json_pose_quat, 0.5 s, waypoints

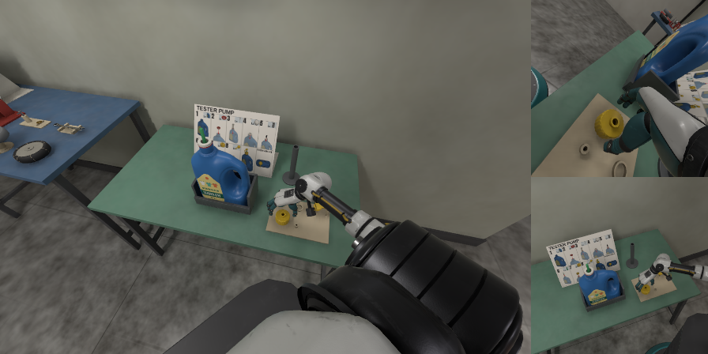R 370 -373 58, 0 0 -100, 70 71 0, 79, tips 15 0 125, 24 94 126, 6 94 125, -10 40 66, -21 39 59. Base. Head -36 49. Camera 57 -51 804, 52 -39 -76, -59 -81 0
{"arm": {"position": [0.370, -0.373, 0.058], "rotation": [0.000, -0.381, -0.924, -0.002], "gripper": 0.079, "thumb": [0.015, 0.000, 0.125], "index": [0.024, 0.094, 0.126], "middle": [0.006, 0.094, 0.125], "ring": [-0.010, 0.040, 0.066], "little": [-0.021, 0.039, 0.059]}, "base": [0.000, 0.000, 0.000], "head": [-0.634, 0.855]}

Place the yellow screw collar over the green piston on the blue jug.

{"arm": {"position": [0.371, -0.373, 0.035], "rotation": [0.000, -0.381, -0.924, -0.001], "thumb": [0.015, -0.001, 0.125], "index": [0.023, 0.095, 0.125]}}
